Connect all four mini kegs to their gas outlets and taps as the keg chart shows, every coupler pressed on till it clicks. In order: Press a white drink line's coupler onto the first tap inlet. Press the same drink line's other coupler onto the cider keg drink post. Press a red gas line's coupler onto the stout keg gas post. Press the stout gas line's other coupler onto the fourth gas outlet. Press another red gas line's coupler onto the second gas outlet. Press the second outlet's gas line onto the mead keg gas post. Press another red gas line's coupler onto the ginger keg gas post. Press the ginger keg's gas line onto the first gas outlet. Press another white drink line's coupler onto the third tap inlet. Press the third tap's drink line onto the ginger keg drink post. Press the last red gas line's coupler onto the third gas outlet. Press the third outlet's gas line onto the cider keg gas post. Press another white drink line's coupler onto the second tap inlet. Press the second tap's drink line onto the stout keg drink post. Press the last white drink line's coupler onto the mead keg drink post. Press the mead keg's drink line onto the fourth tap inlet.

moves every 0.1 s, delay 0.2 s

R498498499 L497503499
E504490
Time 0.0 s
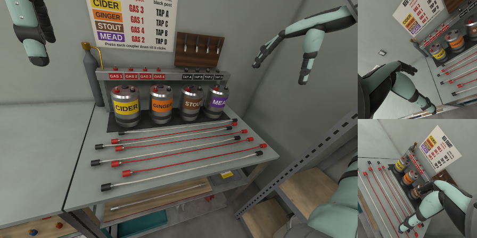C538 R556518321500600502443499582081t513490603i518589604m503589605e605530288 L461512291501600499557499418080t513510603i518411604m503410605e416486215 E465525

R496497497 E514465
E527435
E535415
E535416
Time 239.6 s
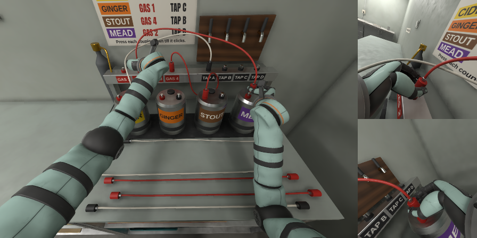C545 R570572363474524594597502526017t513523604i518551606m503553605e560614261 L451562398496537593600497505017t514475605i519446605m504445605e446569291 E500532

Lt502469485i498521491m500511496
L507484492t503467484i498522491m500512496
L507486492
L508486493i502523491
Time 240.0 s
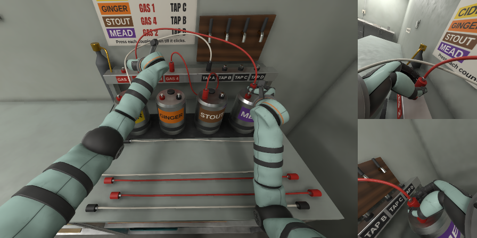C545 R570572363474524594597502526017t513523604i518551606m503553605e560614261 L451562398496537593600497505015t515474604i515446605m503446605e446570291 E500532

L508486493
L508486492
L508487492
L508489493505503497500
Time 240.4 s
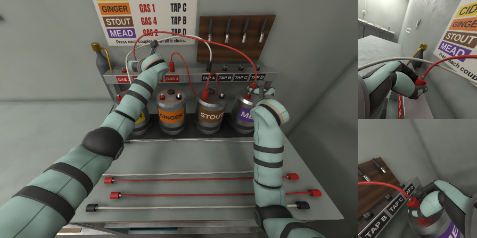C545 R570572363474524594597502526017t513523604i518551606m503553605e560614261 L451563398496537593600497505014t517473604i513445605m503447605e446570291 E500532

L509490493
L509490493
L509491493t497470485i503525489
L508493493
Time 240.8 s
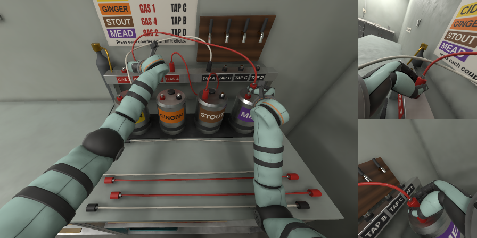C545 R570572363474524594597502526017t513523604i518551606m503553605e560614261 L451564399497536593600496505013t520472604i513445606m503447605e446571292 E500532

L508493493
L508493494
L508493494
Lt496469484i498524489m501510495
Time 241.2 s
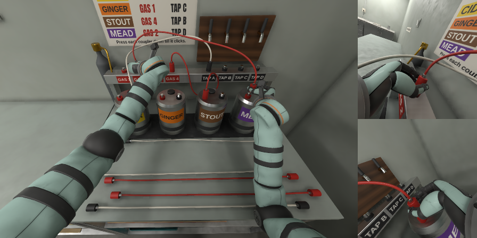C545 R570572364474524594597502526017t513523604i518551606m503553605e560614262 L451565399497536593600496505013t522472604i519445606m503448605e446571291 E500532

hold
hold
hold
hold
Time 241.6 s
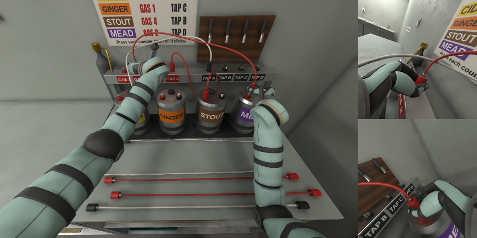C545 R570572364474524594597502526017t513523604i518551606m503553605e560614262 L451565399497536593600496505012t522471603i514445605m503447605e446571291 E500532

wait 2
L507489493t495474487i503522491m501509496
L507487494t494477490i503521493
L507484493t494478491i503520493m500508497
L507481493t494479491i502519493m500507497
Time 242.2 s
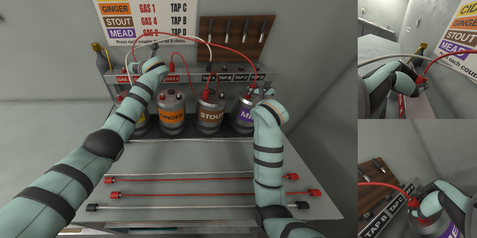C545 R570572363474524594597502526017t513523604i518551606m503553605e560614261 L451565399497536593600496505012t522471603i514445605m504447605e446571291 E500532

L507479493t494479492i501518494
L507477492t496479492i501517494
L507477492t497479492m501506498
Lt499478491i501515495
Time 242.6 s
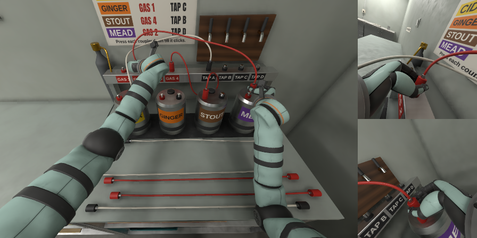C545 R570572363474524594597502526017t513523604i518551606m503553605e560613261 L451564398497538593600496505014t519473604i516446605m503447605e446570291 E500532

Lt499478491
Lt500478491
hold
hold
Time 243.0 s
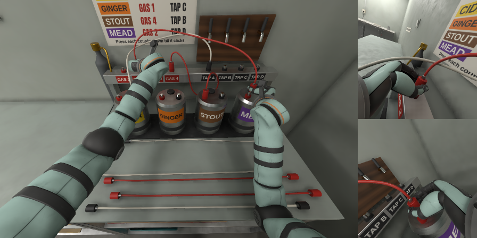C545 R570572363474524594597502526017t513523604i518551606m503553605e559614261 L451563398497538593600496505014t519473604i517446605m504446605e446570291 E500532

hold
Lt501478491
hold
hold
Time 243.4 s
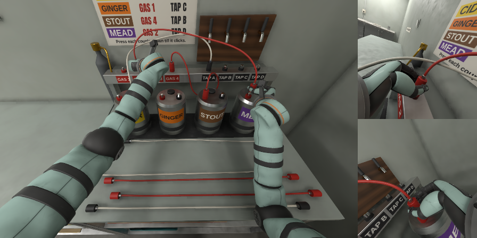C545 R570572363474524594597502526017t513523604i518551606m503553605e560614261 L451563398497538593600496505014t520473604i517446605m504446605e446570291 E500532

hold
Lt501479491
hold
hold
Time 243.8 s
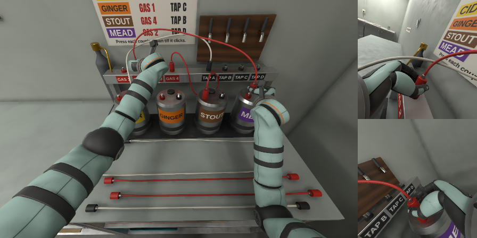C545 R570572363474524594597502526017t513523604i518551606m503553605e560614261 L451563398497538593600496505014t521473604i517446605m504447605e446570291 E500532

hold
Rt502518495m501495498
hold
hold
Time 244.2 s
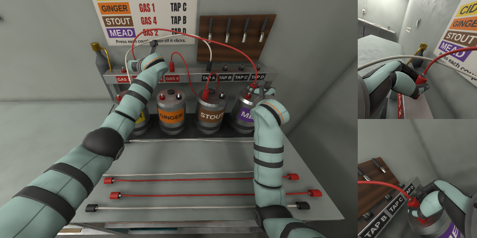C545 R570572363474524594597502526017t513523604i518551606m504553605e560614261 L451563398497538593600496505013t523472604i517445606m504447605e446570291 E500532

hold
Lt500481493
L508480492506503499500
Li500514495
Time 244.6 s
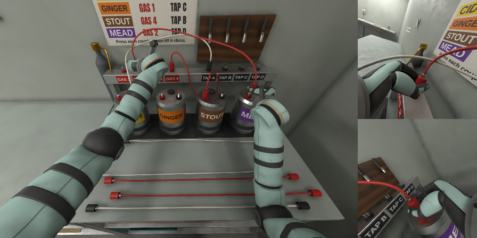C545 R570572363474524594597502526017t513523605i518551606m504553605e560614261 L451563398497538593600496505013t523472604i517445606m504447605e446570291 E500532

L507481491m500505498
L507481491507503499500t499482493
hold
L508481492506503499500
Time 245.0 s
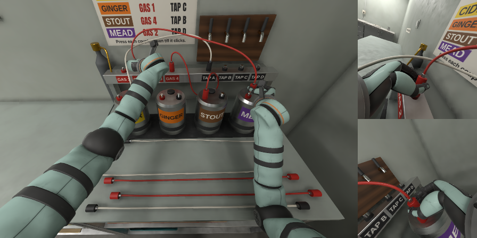C545 R570572363474524594597502526017t513523605i518551606m504553605e560614261 L451563398496537593600498505013t524472604i517445605m504448605e446571291 E500532

L508482492506503499500
L508481492507503499500
L508481492507503499500
L508481492506503499500
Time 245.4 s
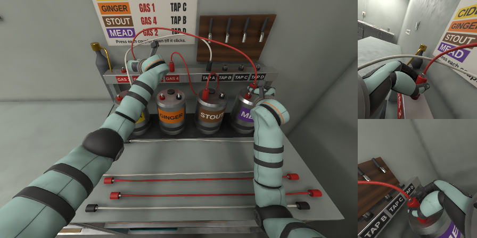C545 R570572363474524594597502526017t513523605i518551606m504553605e560614261 L451563398495535593600499505013t524472604i517445605m504448605e446571291 E500532

L508482491506503500500
hold
L508482491506504499500
L508481492506504499500
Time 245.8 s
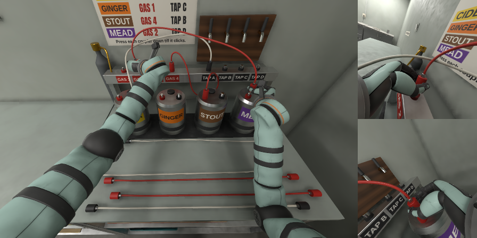C545 R570572363474524594597502526017t513523605i518551606m504553605e560614261 L451563398494535594600502506013t524472604i517446605m504448605e446571291 E500532

L508482492506503499500
L508482492506503499500
L509482492506503499500
L509481492506503499500
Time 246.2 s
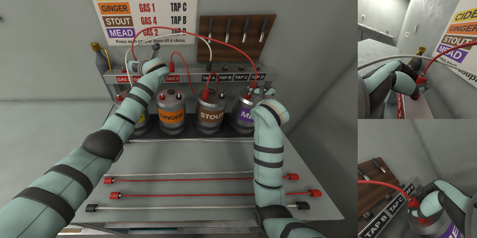C545 R570572363474524594597502526017t513523605i518551606m504553605e560614261 L451563398494534594600503505012t524472604i517446605m504448605e445572291 E500532

L509481491506503499500
L508481491506503499500
Rt503518494 L508482491506504499500
L509482491506504499500
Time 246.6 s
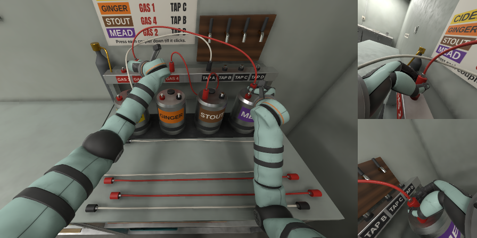C545 R570572363474524594597502526017t513523605i518551606m504553605e560614261 L451562398493533594600505505012t524472604i517446605m504448605e445572290 E500532

L509482492506503499500
L508482492506503500500
hold
L508483491506503499500
